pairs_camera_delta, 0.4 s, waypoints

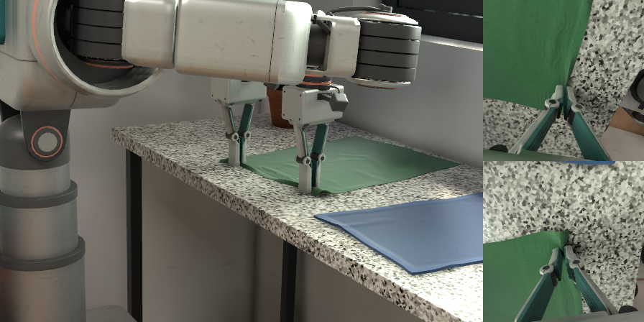R 124 39 1479, -2 96 27, -79 15 -59, 7. L -9 -8 1638, -2 96 27, -79 15 -60, 2. Camera 443, 3 -96 -26

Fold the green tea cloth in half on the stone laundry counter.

R: position x=-1 y=+3 z=+0 rotation rx=-0.4 ry=-0.3 rz=+0.6 grip=-5 | L: position x=+0 y=+1 z=+0 rotation rx=+0.0 ry=-0.1 rz=+0.3 grip=-2
